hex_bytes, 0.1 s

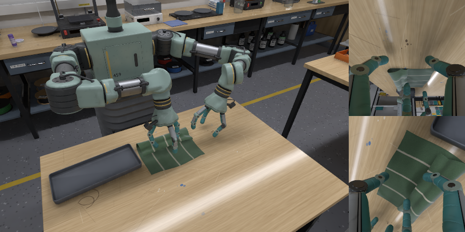R -22 584 590, 12 97 -23, -43 26 86, 81, tips 0 -51 146, 41 24 146, -41 23 146. L 119 584 686, -38 91 -19, 79 21 -58, 89, tips 0 53 147, 45 -26 147, -46 -26 147. Base. Camera 628, 0 61 79, 100 0 0

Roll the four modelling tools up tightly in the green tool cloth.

80B7EE81D7998137FC8698008417FA7A67CF7F485A7CF7F48008008008008008005EB800800800800800800800800800800800800
